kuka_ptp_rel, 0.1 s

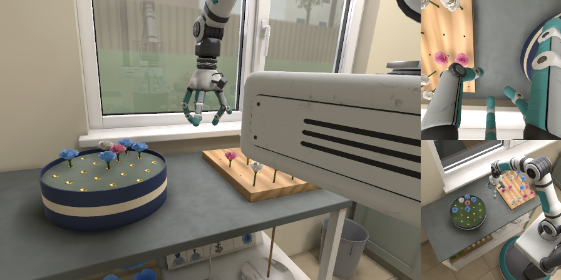R joints 8 35 102 1 42 -34, 605 -72 200, 3 1 -100, 90 42 3, 56, tips 0 -36 147, 113 -37 129, 21 29 146, -21 29 147, -111 -36 131. Torso joints 767. Base. Camera 8 370 347, 76 -59 -28, -61 -79 3

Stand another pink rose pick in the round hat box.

PTP_REL {A1 2.27, A2 -0.26, A3 0.64, A4 0.10, A5 -0.36, A6 -2.35}
